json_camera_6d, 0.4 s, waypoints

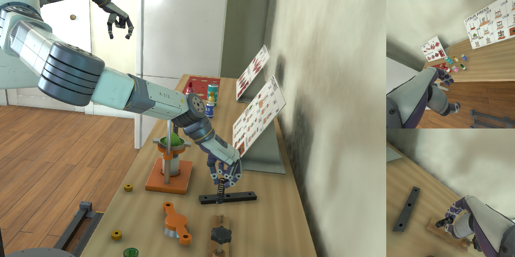R 78 140 994, -6 92 38, 99 10 -8, 11, tips 15 33 124, 24 59 125, 6 59 126, -10 40 59, -21 40 53. L -310 -392 1573, -6 92 38, -90 11 -42, 52, tips 15 -13 124, 24 -80 125, 7 -80 125, -10 -40 66, -21 -39 60. Base. Camera 636, 7 -92 -38
{"right": {"position": [0.078, 0.140, 0.994], "rotation": [0.109, -0.373, 0.921, 0.992, 0.098, -0.078], "gripper": 0.011, "thumb": [0.015, 0.033, 0.124], "index": [0.024, 0.059, 0.125], "middle": [0.006, 0.059, 0.126], "ring": [-0.010, 0.040, 0.059], "little": [-0.021, 0.040, 0.053]}, "left": {"position": [-0.310, -0.392, 1.573], "rotation": [0.434, 0.372, -0.821, -0.899, 0.115, -0.423], "gripper": 0.052, "thumb": [0.015, -0.013, 0.124], "index": [0.024, -0.080, 0.125], "middle": [0.007, -0.080, 0.125], "ring": [-0.010, -0.040, 0.066], "little": [-0.021, -0.039, 0.060]}, "base": [0.000, 0.000, 0.000]}

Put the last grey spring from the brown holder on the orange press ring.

{"right": {"position": [0.032, 0.040, 1.013], "rotation": [0.110, -0.379, 0.919, 0.992, 0.104, -0.076], "gripper": 0.000, "thumb": [0.017, 0.054, 0.117], "index": [0.022, 0.049, 0.122], "middle": [0.006, 0.048, 0.120], "ring": [-0.010, 0.042, 0.056], "little": [-0.021, 0.041, 0.051]}, "left": {"position": [-0.310, -0.392, 1.573], "rotation": [0.434, 0.372, -0.821, -0.899, 0.115, -0.423], "gripper": 0.053, "thumb": [0.015, -0.013, 0.124], "index": [0.024, -0.080, 0.125], "middle": [0.007, -0.080, 0.125], "ring": [-0.010, -0.040, 0.066], "little": [-0.021, -0.039, 0.060]}, "base": [0.000, 0.000, 0.000]}
